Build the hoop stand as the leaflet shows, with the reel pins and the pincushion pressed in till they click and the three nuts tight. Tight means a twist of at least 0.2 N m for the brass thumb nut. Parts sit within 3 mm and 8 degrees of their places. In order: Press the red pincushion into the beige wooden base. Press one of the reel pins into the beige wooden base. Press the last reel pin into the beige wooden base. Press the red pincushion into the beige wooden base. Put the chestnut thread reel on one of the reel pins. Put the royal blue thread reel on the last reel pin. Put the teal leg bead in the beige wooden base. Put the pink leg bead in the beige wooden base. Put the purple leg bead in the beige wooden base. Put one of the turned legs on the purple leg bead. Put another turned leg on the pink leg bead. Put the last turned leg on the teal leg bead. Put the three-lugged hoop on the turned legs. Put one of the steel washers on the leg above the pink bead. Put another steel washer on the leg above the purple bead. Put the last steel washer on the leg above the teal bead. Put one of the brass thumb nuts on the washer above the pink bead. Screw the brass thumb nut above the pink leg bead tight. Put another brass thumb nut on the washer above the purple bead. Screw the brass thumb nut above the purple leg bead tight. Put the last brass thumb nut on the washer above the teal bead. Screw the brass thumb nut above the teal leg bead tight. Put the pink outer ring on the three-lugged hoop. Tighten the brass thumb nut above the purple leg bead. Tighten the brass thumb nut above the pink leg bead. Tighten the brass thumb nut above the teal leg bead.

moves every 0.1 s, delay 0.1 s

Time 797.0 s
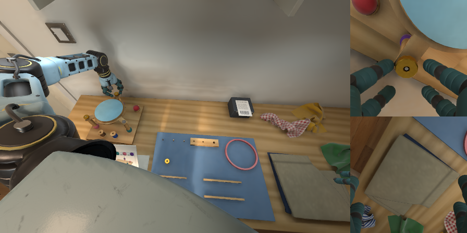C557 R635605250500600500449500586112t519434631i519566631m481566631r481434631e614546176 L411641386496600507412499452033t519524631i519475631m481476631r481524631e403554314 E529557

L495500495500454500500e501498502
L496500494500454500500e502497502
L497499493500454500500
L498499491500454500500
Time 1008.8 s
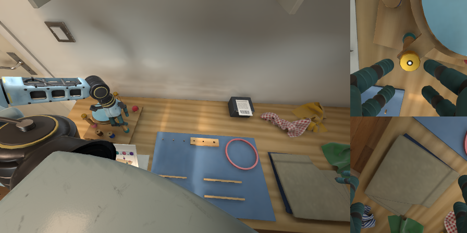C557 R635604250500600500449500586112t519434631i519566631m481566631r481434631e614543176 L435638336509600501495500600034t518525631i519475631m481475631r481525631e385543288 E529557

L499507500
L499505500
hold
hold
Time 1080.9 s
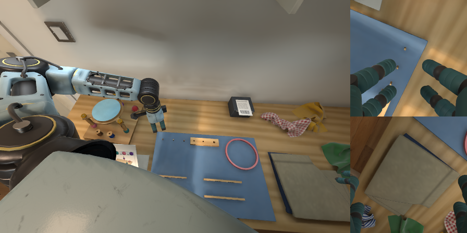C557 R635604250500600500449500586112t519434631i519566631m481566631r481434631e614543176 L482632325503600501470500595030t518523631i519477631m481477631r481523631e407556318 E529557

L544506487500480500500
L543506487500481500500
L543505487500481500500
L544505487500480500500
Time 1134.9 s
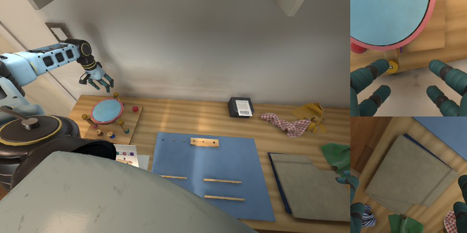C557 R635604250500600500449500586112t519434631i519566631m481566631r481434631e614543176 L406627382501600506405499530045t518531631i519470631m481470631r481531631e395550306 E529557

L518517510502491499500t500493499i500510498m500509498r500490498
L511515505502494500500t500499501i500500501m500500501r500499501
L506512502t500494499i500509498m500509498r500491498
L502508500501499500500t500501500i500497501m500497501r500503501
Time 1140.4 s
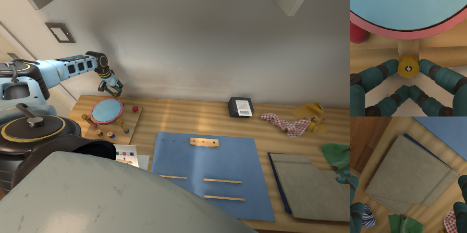C557 R635604250500600500449500586112t519434631i519566631m481566631r481434631e614543176 L414642387502600509403499523018t519517630i519483630m481496631r481506631e402556312 E529557

L501499499500505500500
hold
hold
hold
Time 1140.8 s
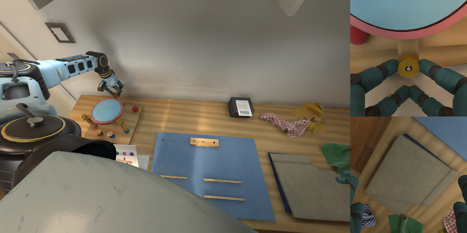C557 R635604250500600500449500586112t519434631i519566631m481566631r481434631e614543176 L414642387502600509404499527018t519517630i519483630m481496631r481506631e402556312 E529557

L500499498500503500500
L500499498500505500500
L500499498500505500500
hold
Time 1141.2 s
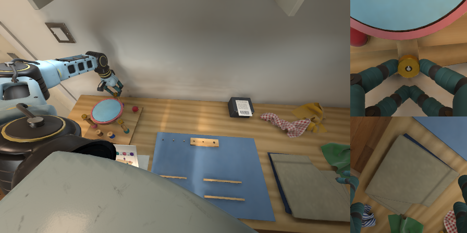C557 R635604250500600500449500586112t519434631i519566631m481566631r481434631e614543175 L414642387502600509405500530018t519517630i519483630m481496631r481506631e402556312 E529557

hold
hold
L500499498500503500500
L500499498500505500500
hold
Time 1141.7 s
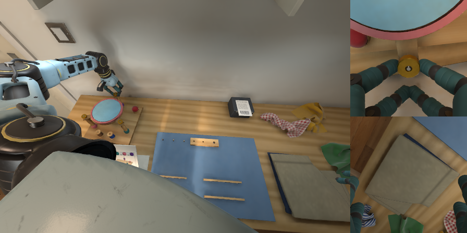C557 R635604250500600500449500586112t519434631i519566631m481566631r481434631e614543175 L414642387502600509405500532018t519517630i519483630m481496631r481506631e401556312 E529557

hold
hold
L500499498500503500500i501532482
L500499498500504500500i501532482
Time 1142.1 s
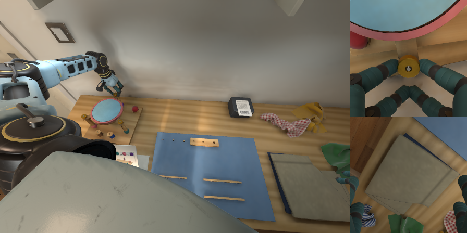C557 R635604250500600500449500586112t519434631i519566631m481566631r481434631e614543175 L414642387503600509406500535019t519517630i519482630m481496631r481506631e401556312 E529557

L500499498500504500500i501533482
Li501533482
Li502533482
L500499499i502533481
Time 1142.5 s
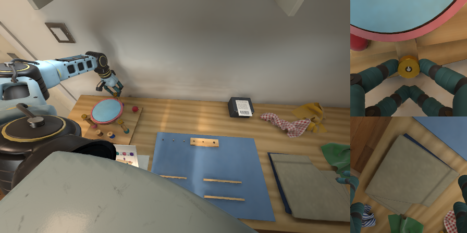C557 R635604250500600500449500586112t519434631i519566631m481566631r481434631e614543175 L414642386503600508407500537019t519517630i519482631m481496631r481506631e401556312 E529557

Lt499479491i502533481
Lt499484494i501526488m500525484r500475485
Lt500495498i501509497m500509496r500491496
Lt501501500i500499500m500499500r500501500
Lt501503500i500497500m500497500r500503500
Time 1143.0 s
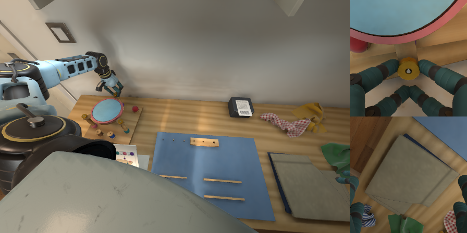C557 R635604250500600500449500586112t519434631i519566631m481566631r481434631e614543176 L414642386503600508408500538019t519517630i519482631m481496631r481507631e401556312 E529557

Lt500505500i500495500m500495500r500505500
Lt499511500i500490500m500482500r500516500
Li500492500m500482500
Lt500502501i500499500
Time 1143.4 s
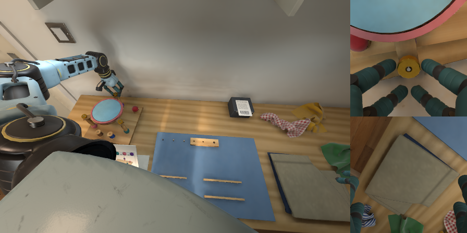C557 R635604250500600500449500586112t519434631i519566631m481566631r481434631e614543176 L415642386503600508408500538032t519524630i519476631m481489631r481513631e402556312 E529557

Lt500497501
hold
Lt500498500r500501500
Lr500501500
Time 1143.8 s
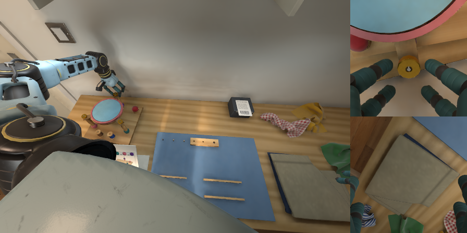C557 R635604250500600500449500586112t519434631i519566631m481566631r481434631e614543176 L415642386503600508408500538034t519525631i519475631m481475631r481524631e401556312 E529557

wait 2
L500497499
L500494499
L500489499
L499485498500499500500
L498483497500497500500
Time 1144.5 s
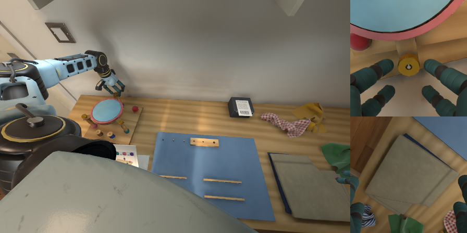C557 R635604250500600500449500586112t519434631i519566631m481566631r481434631e614543176 L415640386503600508408500538034t519525631i519475631m481475631r481525631e401556312 E529557

L496484495500494500500
L494487492500489500500
L491490490500485500500
L489493488500482500500
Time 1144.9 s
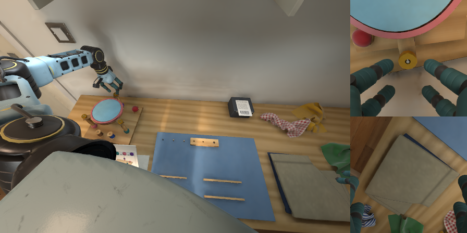C557 R635604250500600500449500586112t519434631i519566631m481566631r481434631e614543176 L413634385502600509405499532034t519525631i519475631m481475631r481525631e398553309 E529557

L488495486500481500500
L489496485500480500500
L489497484500479500500
L489497484500479500500
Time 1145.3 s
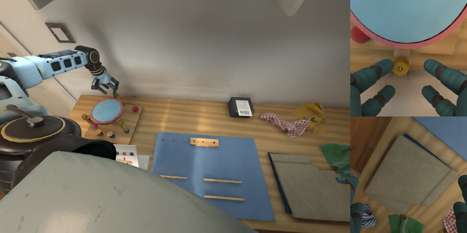C557 R635604250500600500449500586112t519434631i519566631m481566631r481434631e614543176 L409632381500600509400499509034t519525631i519475631m481475631r481525631e395550305 E529557

L488497485500480499500t500501500i500499500m500499500r500501500
L487496485500480499500
L486496484500480500500
L487496484499479500500
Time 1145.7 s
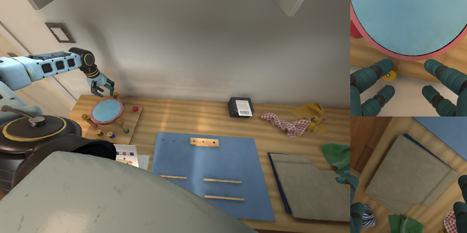C557 R635604250500600500449500586112t519434631i519566631m481566631r481434631e614543176 L405631375498600510401500483035t519526631i519474631m481475631r481525631e392547301 E529557

L488496484499479500500
L489496485500480500500
Re501500500 L489497485500480500500e494496488
L488498484500480500500
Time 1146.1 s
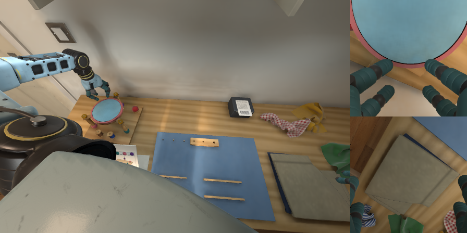C557 R635604250500600500449500586112t519434631i519566631m481566631r481434631e614543176 L400630370495600508409499458036t519526631i519474631m481474631r481526631e389544297 E529557

L487499484500479499500
L487499483500479500500
L486499484500480500500
L486500484500480500500
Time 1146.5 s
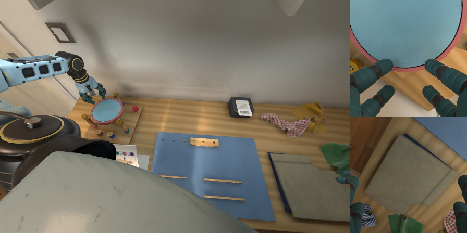C557 R635604250500600500449500586112t519434631i519566631m481566631r481434631e614543176 L396630364494600507423500436036t519526631i519474631m481474631r481526631e387542293 E529557

L486501485499480500500
L486501484499479500500
L486501484500480500500
L485501484500480500500
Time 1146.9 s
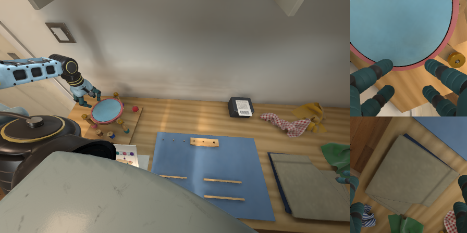C557 R635604250500600500449500586112t519434631i519566631m481566631r481434631e614543176 L391630359492600505442499419036t519526631i519474631m481474631r481526631e386540289 E529557

L486500484500480500500
L486500484500479500500
L486500484500479500500
L486500483500479500500
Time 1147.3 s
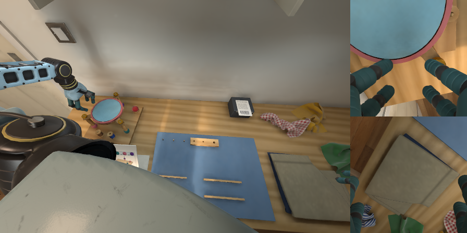C557 R635604250500600500449500586112t519434631i519566631m481566631r481434631e614543176 L386631353491600503465499406036t519526631i519474631m481474631r481526631e385537286 E529557

L486500483500480500500e497498489
L486501483500480500500
L487502483500480500500
L488504485500483500500
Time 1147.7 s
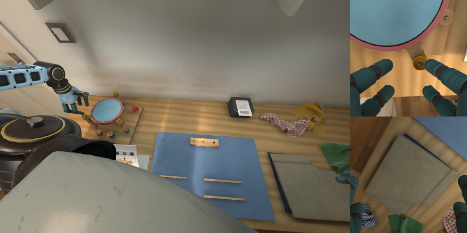C557 R635604250500600500449500586112t519434631i519566631m481566631r481434631e614543176 L381631347491600501490500400036t519526631i519474631m481474631r481526631e384536282 E529557

L490506488500486500500
L494509491500490500500
L497510494500493500500
L499509497
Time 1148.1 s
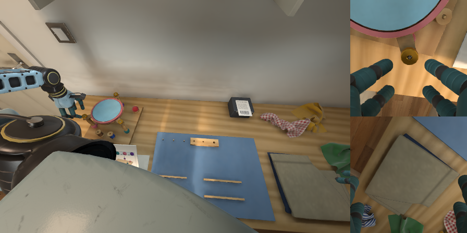C557 R635604250500600500449500586112t519434631i519566631m481566631r481434631e614543176 L377633343491600499509499400036t519526631i519474631m481474631r481526631e384535281 E529557

L499507498
hold
hold
L500500499
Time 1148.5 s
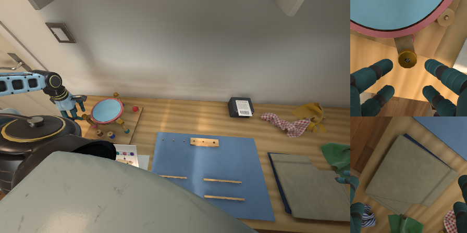C557 R635604250500600500449500586112t519434631i519566631m481566631r481434631e614543176 L377636342491600498512499401036t519526631i519474631m481474631r481526631e384536282 E529557

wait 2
L499502500
L499506501
L499508501
L500509500t500498500i500501500m500502500r500498500
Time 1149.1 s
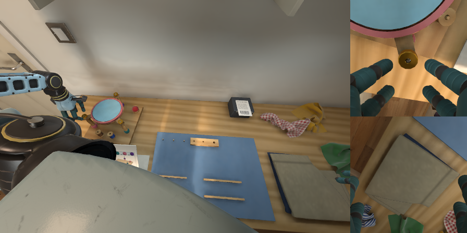C557 R635604250500600500449500586112t519434631i519566631m481566631r481434631e614543176 L377637343491600498512500401036t519526631i519474631m481474631r481526631e384537283 E529557

L500508500t500499500m500501500r500499500
L500507500
L500505499
L500504499
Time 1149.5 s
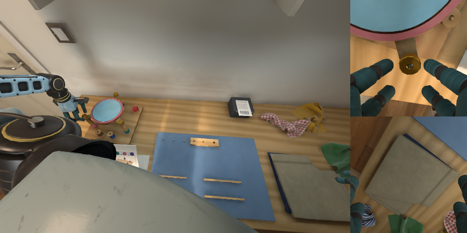C557 R635604250500600500449500586112t519434631i519566631m481566631r481434631e614543176 L377640343491600498512499401034t519525631i519475631m481475631r481525631e385538284 E529557

hold
hold
hold
L499500498
L499500497
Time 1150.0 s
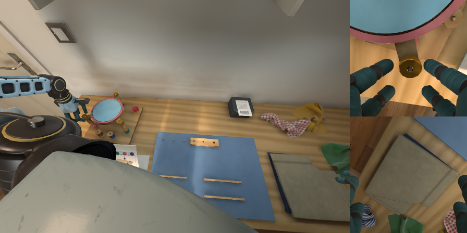C557 R635604250500600500449500586112t519434631i519566631m481566631r481434631e614543176 L377642343491600498512499401034t519525631i519475631m481475631r481525631e385538285 E529557

hold
hold
hold
Lt500495500i500505500m500505500r500495500
hold
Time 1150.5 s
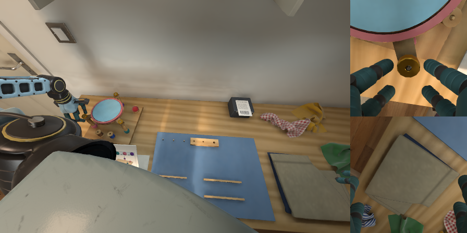C557 R635604250500600500449500586112t519434631i519566631m481566631r481434631e614543176 L377642343491600498512500401034t519525631i519475631m481475631r481525631e385538285 E529557

Lt500495500i500505500m500505500r500495500
Lt500495500i500505500m500505500r500495500
Lt500495500i500505500m500505500r500495500
Lt500499500i500501500m500505500r500495500
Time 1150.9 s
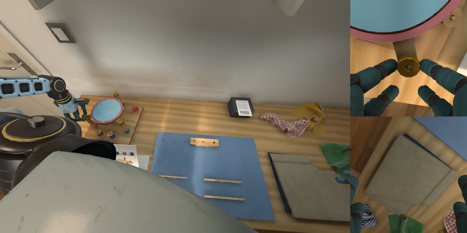C557 R635604250500600500449500586112t519434631i519566631m481566631r481434631e614543176 L377642343491600498512500401023t519519631i519480631m481481631r481519631e385538285 E529557

Li500499500m500505500r500495500
Lt500500499m500505500r500495500
Lm500505500r500495500
Li500501500m500505500r500495500
